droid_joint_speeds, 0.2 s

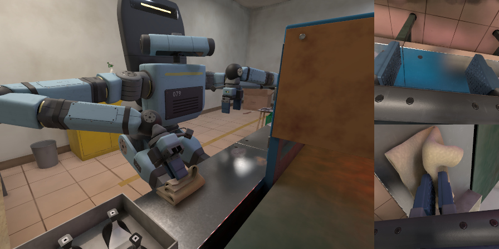R joints 70 85 -85 136 -143 58 -22, 483 -400 789, 70 0 -71, 71 0 70, 9. L joints 89 29 -79 131 -84 98 -77, 361 80 879, 0 0 -100, 0 100 0, 94. Torso joints 80. Camera 794 -700 1060, -65 70 -29, 73 68 -1

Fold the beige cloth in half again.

[-0.01, 0.00, -0.01, 0.01, -0.07, 0.00, 0.03, 0.70, 0.00, 0.00, 0.00, 0.00, 0.00, 0.00, 0.00, 0.00, 0.000]
